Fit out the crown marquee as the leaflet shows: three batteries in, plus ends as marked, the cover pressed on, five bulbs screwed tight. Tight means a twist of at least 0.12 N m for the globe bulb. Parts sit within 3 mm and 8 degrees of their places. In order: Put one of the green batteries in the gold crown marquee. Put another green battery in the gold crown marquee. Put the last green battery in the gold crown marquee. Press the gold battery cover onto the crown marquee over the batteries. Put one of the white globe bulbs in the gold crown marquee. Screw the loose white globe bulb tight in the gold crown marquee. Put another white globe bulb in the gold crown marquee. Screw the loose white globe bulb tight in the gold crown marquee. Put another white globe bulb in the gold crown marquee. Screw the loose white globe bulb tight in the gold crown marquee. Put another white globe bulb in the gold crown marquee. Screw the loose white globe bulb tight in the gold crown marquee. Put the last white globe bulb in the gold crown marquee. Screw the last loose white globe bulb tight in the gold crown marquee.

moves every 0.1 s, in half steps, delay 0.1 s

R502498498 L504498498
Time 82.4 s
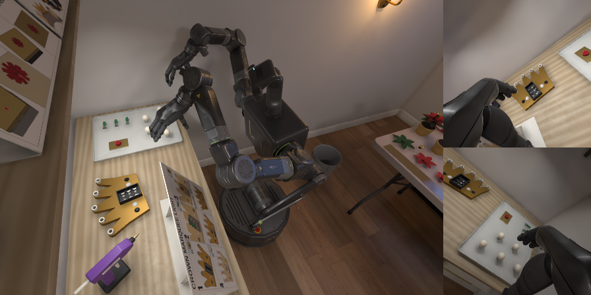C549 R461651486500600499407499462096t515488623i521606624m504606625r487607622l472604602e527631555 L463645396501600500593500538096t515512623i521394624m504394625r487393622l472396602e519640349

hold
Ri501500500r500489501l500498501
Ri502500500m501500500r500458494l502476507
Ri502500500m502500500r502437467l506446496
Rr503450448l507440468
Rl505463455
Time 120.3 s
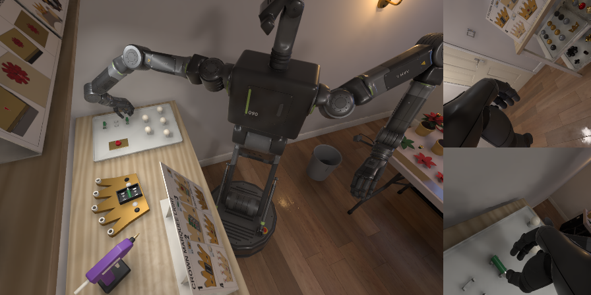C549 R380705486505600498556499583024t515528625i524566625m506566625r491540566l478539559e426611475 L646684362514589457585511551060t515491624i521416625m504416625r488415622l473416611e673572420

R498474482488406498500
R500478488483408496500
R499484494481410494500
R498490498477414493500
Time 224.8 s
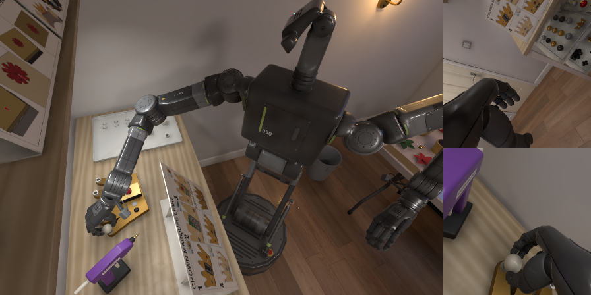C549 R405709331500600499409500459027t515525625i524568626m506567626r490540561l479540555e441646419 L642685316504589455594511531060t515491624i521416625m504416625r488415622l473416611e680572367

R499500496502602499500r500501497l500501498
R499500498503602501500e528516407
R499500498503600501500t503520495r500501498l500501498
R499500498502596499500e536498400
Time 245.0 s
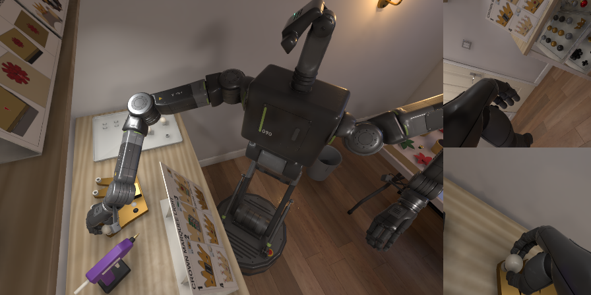C549 R404710331499600499401499484027t514526624i524568625m506568625r490541557l478541551e439635410 L642685316504589455594511531060t515491624i521416625m504416625r488415622l473416611e680572367

R500498500502540499500
R500500500500540500500
R500500500500538500500t505516496r500501500
R500500500502528499500
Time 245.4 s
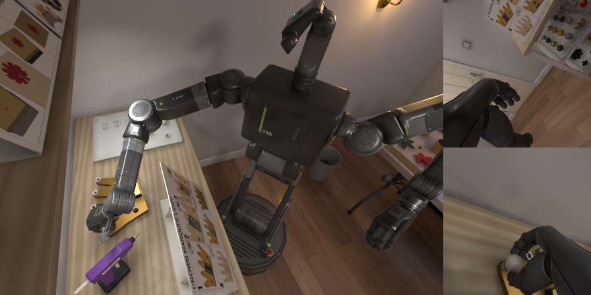C549 R404710331499600499401499515027t512526624i524567625m506568625r490542556l478542551e441637403 L642685316504589455594511531060t515491624i521416625m504416625r488415622l473416611e680572367

R501500502502518499500t507517496
R500498500500494500500
hold
hold
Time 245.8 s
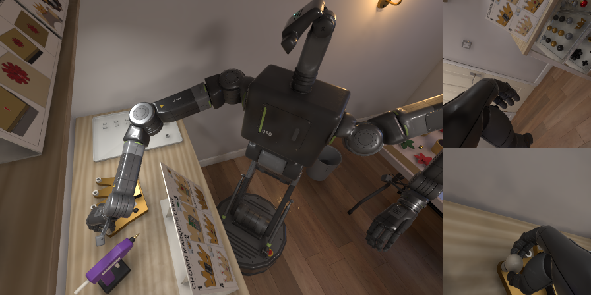C549 R404710331499600500401499514027t513526624i524568625m506568625r490543556l478542551e441637402 L642685315504589455594511531060t515491624i521416625m504416625r488415622l473416611e680572367

hold
Rt507517496
R499500498500504500500
R500500500500510500500
R500498500500514500500
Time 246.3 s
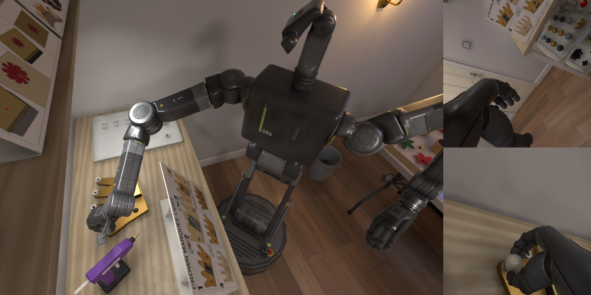C549 R405710331499600500401499515027t513526624i524568625m506568625r490543556l478542551e441637402 L642685316504589455594511531060t515491624i521416625m504416625r488415622l473416611e680572367

R500498500500516500500
R499500498500496500500
hold
Rt508517495m500490496
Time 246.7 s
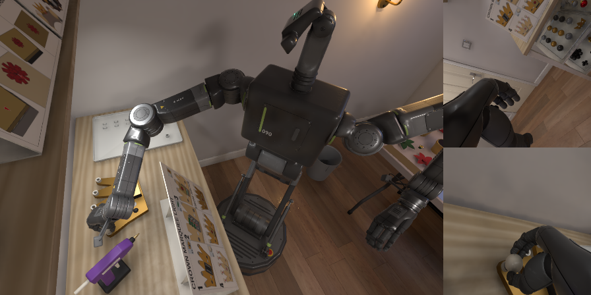C549 R405710331499600500401499517027t514526624i524568625m506568625r490543556l478542551e441638402 L642685315504589455594511531060t515491624i521416625m504416625r488415622l473416611e680572367

hold
hold
R500498500500506500500
R500498500500510500500
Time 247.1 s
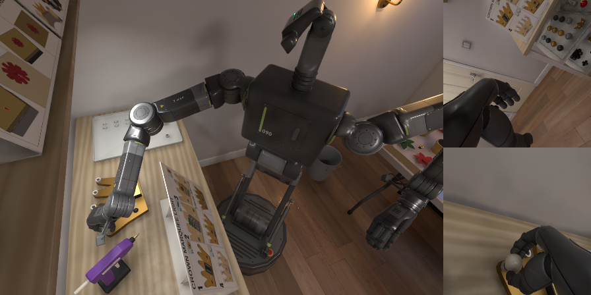C549 R405710331499600500402499519027t515526624i524568625m507568625r490543556l478542551e441638402 L642685316504589455594511531060t515491624i521416625m504416625r488415622l473416611e680572367

R500498500500512500500
R500498500500512500500
R500498500500510500500
R500498500500508500500
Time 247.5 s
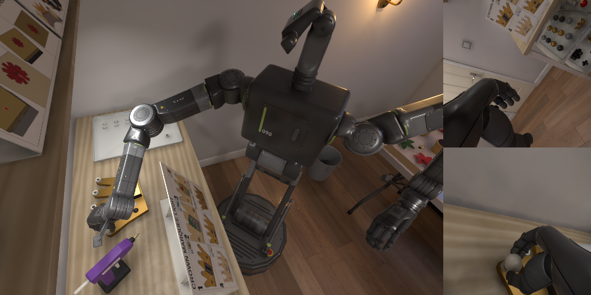C549 R405710331499600500403499525027t514526624i524568625m507568625r490543556l478542551e442638400 L642685316504589455594511531060t515491624i521416625m504416625r488415622l473416611e680572367

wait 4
Rt508517495i498492498m499490496
R501496502
hold
hold
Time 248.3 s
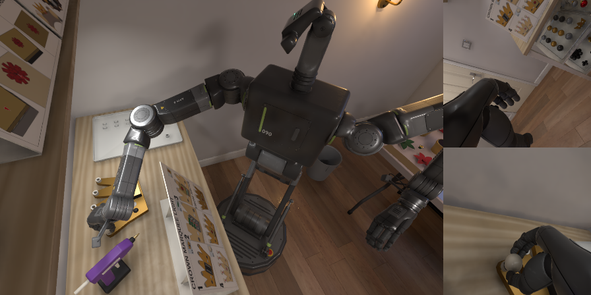C549 R405710331499600500403499526027t515526624i524568625m506568625r490543556l478542551e442638400 L642685316504589455594511531060t515491624i521416625m504416625r488415622l473416611e680572367

hold
Rt504509498i499496499m500495498
R498496501t499500500i500499500m500500501
Rt500499500i500501500m500501500
R499496498t500499500i500502500m500502500
Rt501499500i500502500m500503500
Rt501498500i500503500m500503500
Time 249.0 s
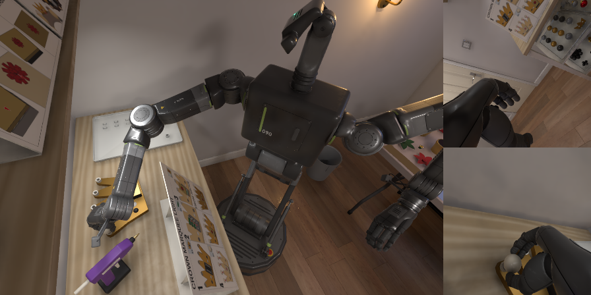C549 R405709331499600500404499527032t514523624i525570625m507570625r490543556l478542551e442638400 L642685316504589455594511531060t515491624i521416625m504416625r488415622l473416611e680572367

Rt500493500i500507500m500507500r500499502l500498503
Ri499506500r500498506
Rt500495500r500500505l501498506
Rr500499503l500500504
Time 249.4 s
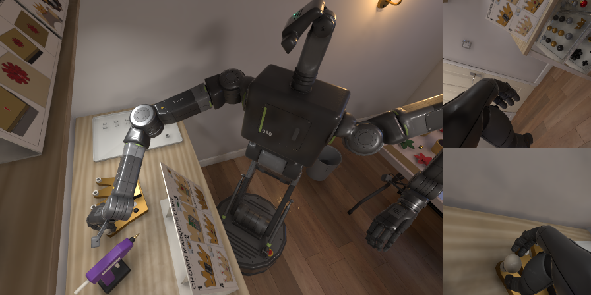C549 R405709331499600500404499527044t514517624i524576625m507576625r490541560l478540553e442638400 L642685316504589455594511531060t515491624i521416625m504416625r488415622l473416611e680572367

Rr500500502l500500502
Rr500500502l500500502
R498490501r500500502
R498472501r500500502
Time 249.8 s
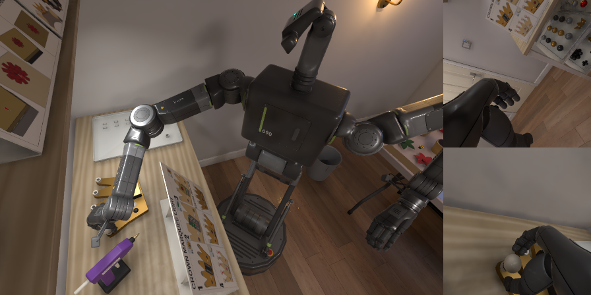C549 R405708331499600500404499527046t515516624i524577625m507577625r490541564l478540558e442638400 L642685316504589455594511531060t515491624i521416625m504416625r488415622l473416611e680572367

R495452515r500500502l501500501
R491438539500502500500r500500502
R484440567500506500500r500499501e473464567
R480456590499512498500r500499501l500499501e476468581
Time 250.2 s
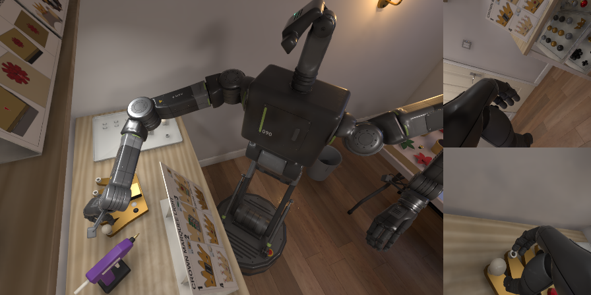C549 R403697339498600499404499528046t515516624i524577625m507577625r490541566l479540559e438632409 L642685315504589455594511531060t515491624i521416625m504416625r488415622l473416611e680572367

R477474606501516497500e482476592
R475488613502518499500e488482591
R477498613502520499500
R478502610500522500500
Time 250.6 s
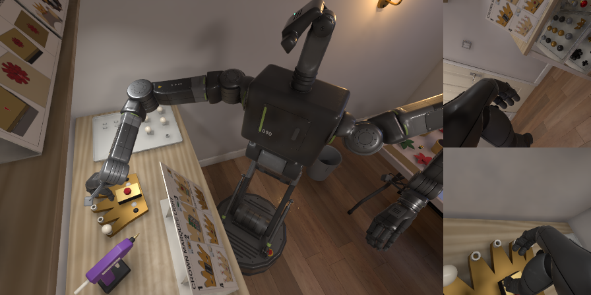C549 R399694362499600500408499540046t515516624i524577625m507577625r490540566l479539560e436628428 L642684316504589455594511531060t515491624i521416625m504416625r488415622l473416611e680572367

R480502609500522500500
R484504608502524499500
R490504608501526497500
R498508607499526498500
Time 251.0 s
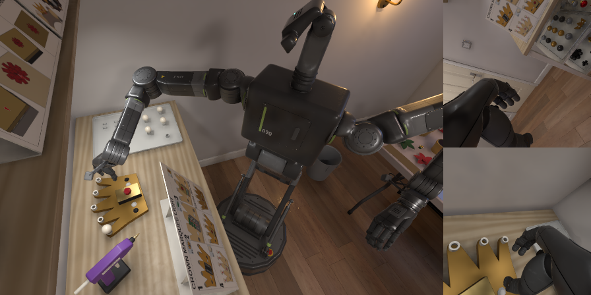C549 R396695385499600500417499555046t515516624i524577625m507577625r490540566l479539560e438625444 L642684316504589455594511531060t515491624i521416625m504416625r488415622l473416611e680572367

R505510609500526500500
R509510607502526499500
R511510607502526499500
R515512607502526499500
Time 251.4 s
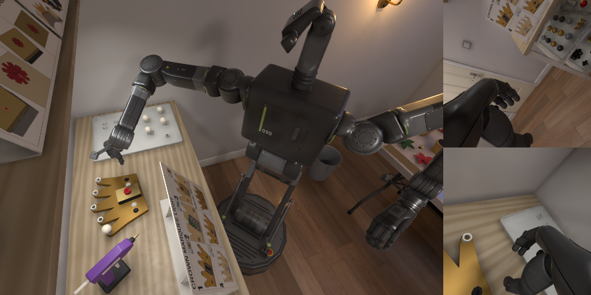C549 R399698411499600500430499572046t515516624i524577625m507577625r490540566l479539560e442621459 L642684316504589455594511531060t515491624i521416625m504416625r488415622l473416611e681572367

R519512606502524499500
R521512611500524500500
R525510610500522500500e538466563
R531508608502520499500e540468558
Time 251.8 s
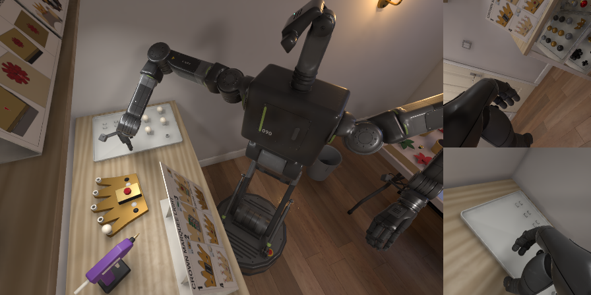C549 R403700432499600500442499581046t515516624i524577625m507577625r490540566l479539560e450614472 L642684316504589455594511531060t515491624i521416625m504416625r488415622l473416611e680572367

R534508605501518497500e543468555
R531512604500516500500
R529514598500512500500
R527510592500508500500
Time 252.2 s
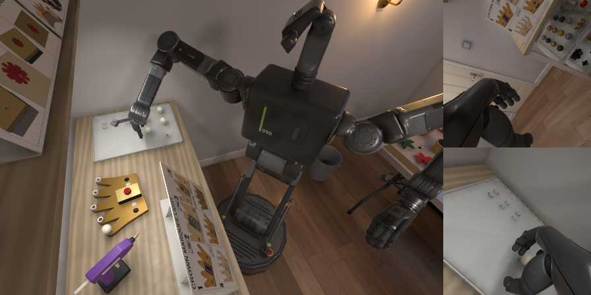C549 R411703456499600500452500588046t515516624i524577625m507577625r490540566l479539560e458607482 L642684316504589455594511531060t515491624i521416625m504416625r488415622l473416611e680572367

R524506577
R517504558
R510502535
R505500513
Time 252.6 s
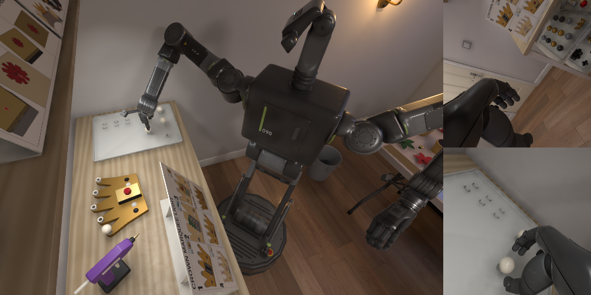C549 R414704467499600500453500588046t515516624i524577625m507577625r490540566l479539560e464602486 L642684316504589455594511531060t515491624i521416625m504416625r488415622l473416611e680572367

hold
R499498498
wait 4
R501498496
hold
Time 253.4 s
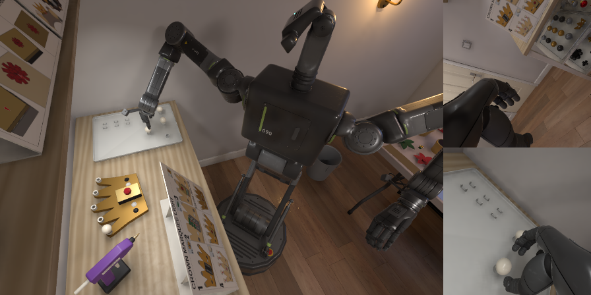C549 R414704467499600500453500588046t515516624i524577625m507577625r490540566l479539560e464601486 L642684316504589455594511531060t515491624i521416625m504416625r488415622l473416611e680572367

hold
hold
R499512498
R497526499
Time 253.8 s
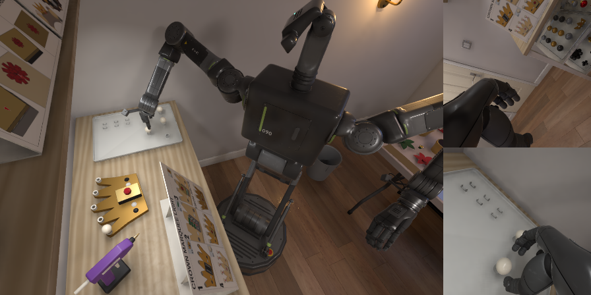C549 R414704467499600500453500588046t515516624i524577625m507577625r490540566l479539560e464602486 L642684316504589455594511531060t515491624i521416625m504416625r488415622l473416611e680572367

R497534499502500499500
R499534498
R500526500
R501518497
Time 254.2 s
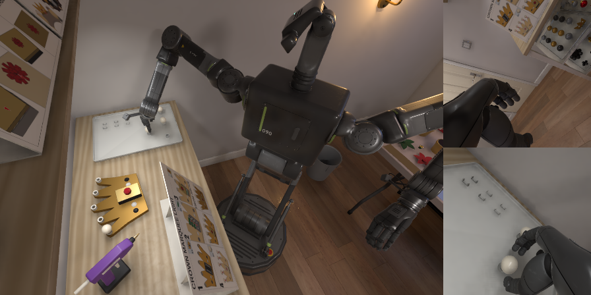C549 R414712467500600501453499588046t515516624i524577625m507577625r490540566l479539560e460605483 L642684316504589455594511531060t515491624i521416625m504416625r488415622l473416611e680572367

hold
hold
R499498498
hold
hold
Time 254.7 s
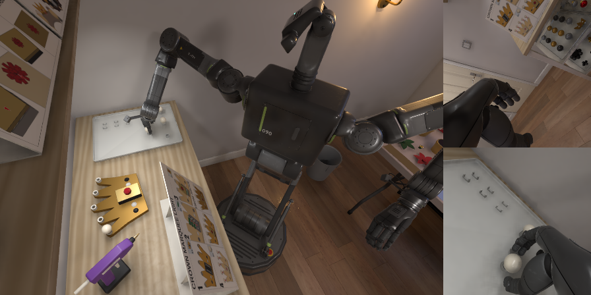C549 R414713467499600501453499588046t515516624i524577625m507577625r490540566l479539560e459606482 L642684316504589455594511531060t515491624i521416625m504416625r488415622l473416611e680572367

Rt500505500i500495500m500495500
hold
Rt500505500m500495500
Rt500504500i500496500m500495500
Rt500504500i500496500m500495500
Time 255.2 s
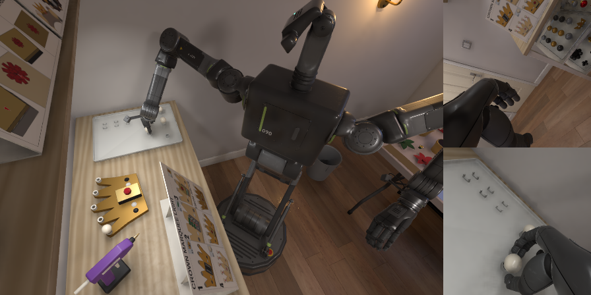C549 R414713467499600501453499588036t515521624i524572625m506571625r490540566l479539560e459606482 L642684316504589455594511531060t515491624i521416625m504416625r488415622l473416611e680572367

Rt500504500i500496500m500495500
Rt500504500i500496500m500495500
Rt500501500i500499500m500499500
Rt501508498i499497499m500497498r500500499l500501499
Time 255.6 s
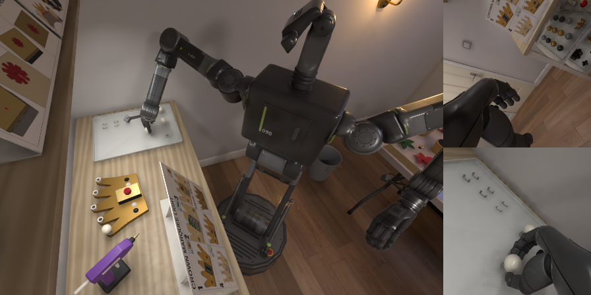C549 R414713467499600501453499588030t515523625i524568625m507567626r490540566l479539560e459606482 L642684316504589455594511531060t515491624i521416625m504416625r488415622l473416611e680572367

Rt501515496i499495498m499494497r500500497l501500497
Rt502518495i499493498m499492497l501500497
Rt501516496i499492498r500500497l501501497
Rt501516496i499491498m500492497r500500497l501501497
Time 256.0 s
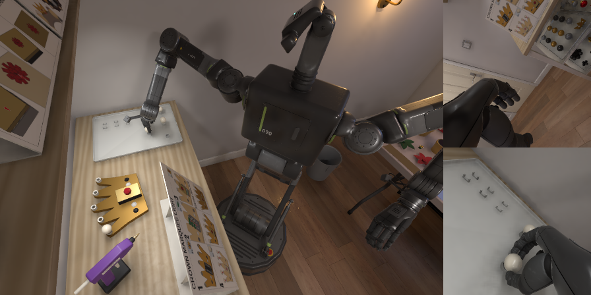C549 R414713467499600501453499588027t515526624i523569625m506567625r490540562l479540556e459606482 L642684316504589455594511531060t515491624i521416625m504416625r488415622l473416611e680572367

Rr500500497
Rr500500497l500500498
hold
Rr500501497l500500498
R499494498
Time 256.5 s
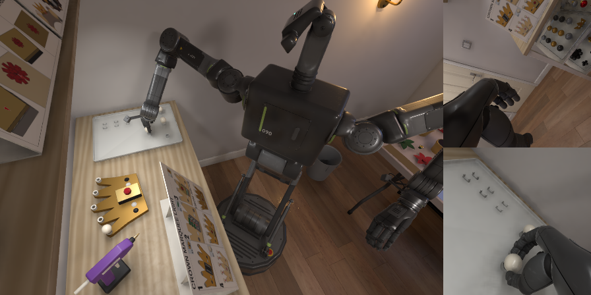C549 R414713467499600501453499588027t515525624i524568625m506566625r491540559l479540553e459606482 L642684316504589455594511531060t515491624i521416625m504416625r488415622l473416611e680572367

R499478498e516494515
R499458492r499501499l500501499
R492436473500496500500
R482424449500486500500
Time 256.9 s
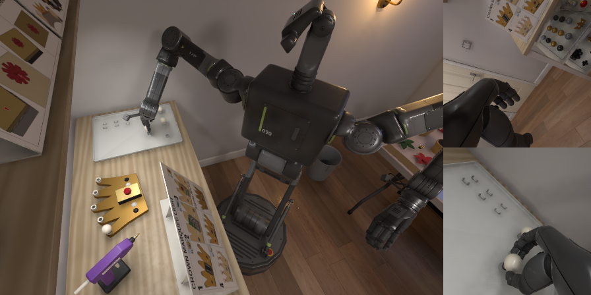C549 R414708467499600501452499588027t515525624i524568625m506566625r490541557l479541552e462604485 L642684316504589455594511531060t515491624i521416625m504416625r488415622l473416611e680572367

R469430422500470500500t500516496r500501499l500501499
R460446402500454500500
R454466391500442500500
R453478389500436500500
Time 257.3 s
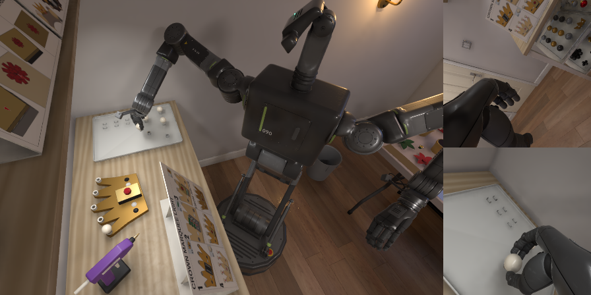C549 R405694447499600500428499569027t514525624i524568625m506567625r490542556l478542551e461604484 L642684316504589455594511531060t515491624i521416625m504416625r488415622l473416611e680572367

R454484391500432500500
R459488398500430500500
R466490402498430501500
R472490404498430501500
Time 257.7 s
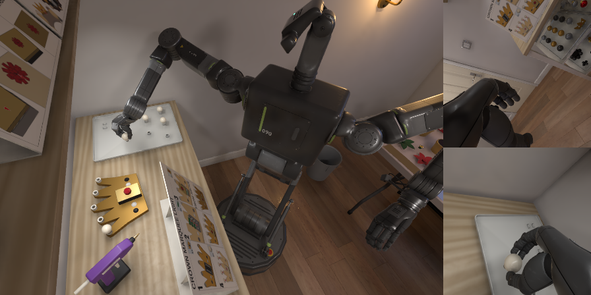C549 R397692428500600501405500532027t514525624i524568625m506567625r490542556l478542551e456607479 L642684316504589455594511531060t515491624i521416625m504416625r488415622l473416611e680572367

R477490406498430501500
R480490409498430501500
R483492406498430501500
R485494406498430501500
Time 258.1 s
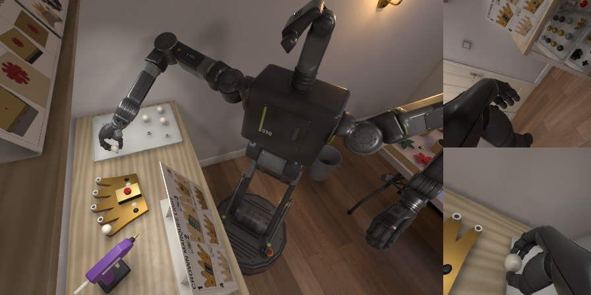C549 R392690409500600500402500482027t514525624i524568625m506566625r490542556l478542551e452610475 L642684316504589455594511531060t515491624i521416625m504416625r488415622l473416611e680572367

R488496398500430500500
R492494396500430500500
R496494391498430501500
R500494387499430503500
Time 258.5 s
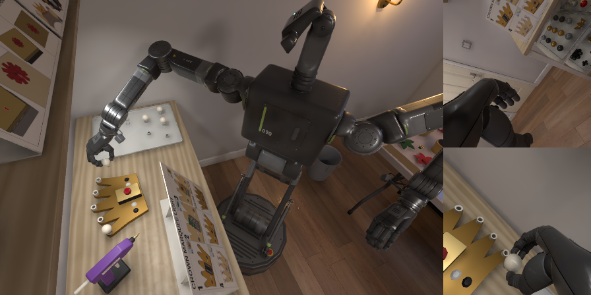C549 R390689388501600500423500437027t514525624i524568625m506566625r490542556l478542551e445617465 L642684316504589455594511531060t515491624i521416625m504416625r488415622l473416611e680572367

R504496382499430503500t502516496m500492498r500501500e466538423
R509500380500432500500
R513506376500438500500
R514518380501448502500
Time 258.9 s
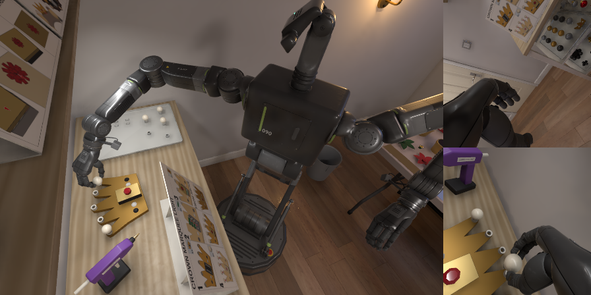C549 R391689363501600500462500408027t514525624i524568625m506566625r490543556l478542551e438626446 L642684316504589455594511531060t515491624i521416625m504416625r488415622l473416611e681572367

R510530394499464503500
R508542416498480501500
R504548452
R501542480
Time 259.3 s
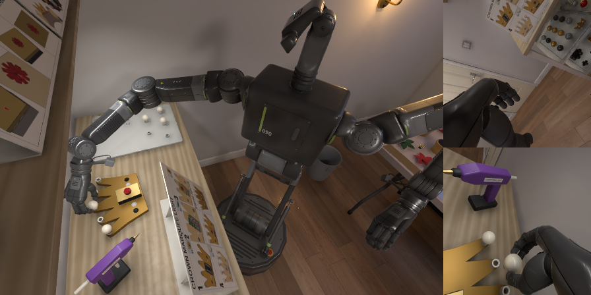C549 R392696343501600499484499401027t514525624i524568625m506566625r490543556l478542551e437634429 L642685316504589455594511531060t515491624i521416625m504416625r488415622l473416611e681572367

R499526496501500502500
hold
hold
hold
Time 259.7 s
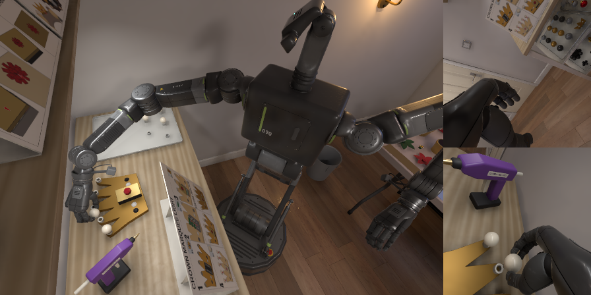C549 R392701342500600499484499401027t514525624i524568625m506566625r490543556l478542551e437635427 L642684316504589455594511531060t515491624i521416625m504416625r488415622l473416611e681572367

R500500500
R500504500
R502508499
R502512499
R502514499e499500498
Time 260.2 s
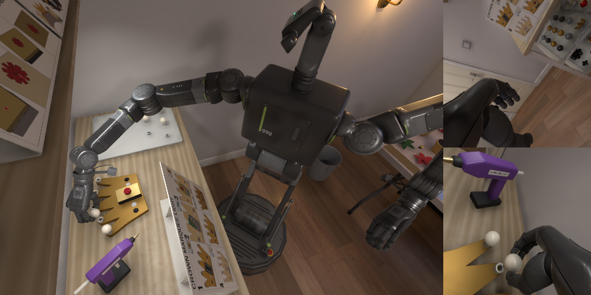C549 R393703342500600499484499401027t514525624i524568625m506566625r490543556l478542551e437636427 L642684316504589455594511531060t515491624i521416625m504416625r488415622l473416611e681572367

R502514499e499500498
R499512498e501504497
R500512500e501504497
R502512499
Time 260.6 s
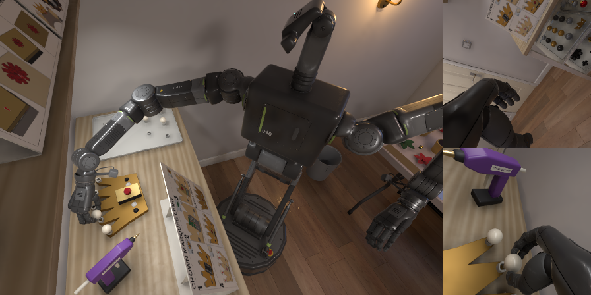C549 R393705342500600499484499401027t514525624i524568625m506566625r490543556l478542551e438636427 L642684316504589455594511531060t515491624i521416625m504416625r488415622l473416611e680572367

R502512499
R502512499
R501512497
hold
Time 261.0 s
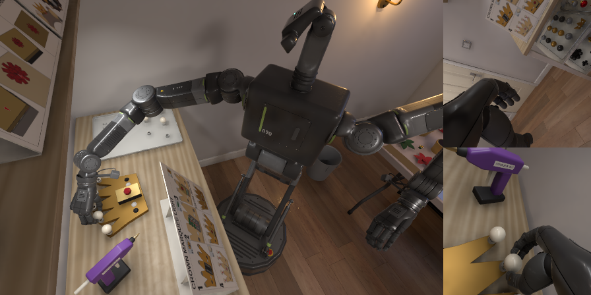C549 R393708342500600499484499401027t514526624i524568625m506567626r490543556l478542551e438637427 L642685316504589455594511531060t515491624i521416625m504416625r488415622l473416611e681572367

hold
R500498500
hold
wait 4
R500500500500524500500t503515496m500491496
